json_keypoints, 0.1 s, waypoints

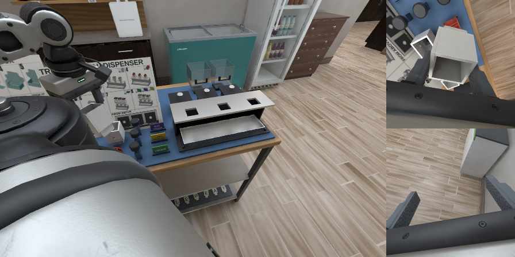R 413 -356 461, 77 -36 -53, -18 -92 36, 110. L 121 493 240, -8 7 -99, -93 -36 5, 58. Base. Head 45 46. Camera 97 57 511, 49 49 -72, 71 -71 0
{"right": {"points": [321.0, -312.6, 525.1, 424.8, -296.2, 438.0, 401.4, -415.3, 484.7]}, "left": {"points": [131.1, 485.1, 359.8, 85.2, 479.3, 242.5, 157.8, 507.0, 238.5]}, "base": [0.0, 0.0, 0.000], "head": [0.785, 0.802]}

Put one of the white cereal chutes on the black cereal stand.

{"right": {"points": [321.5, -312.6, 525.4, 425.3, -296.2, 438.3, 401.9, -415.2, 484.9]}, "left": {"points": [165.1, 461.0, 378.4, 128.1, 460.0, 259.5, 194.4, 469.1, 257.6]}, "base": [0.2, 0.1, 0.000], "head": [0.780, 0.802]}
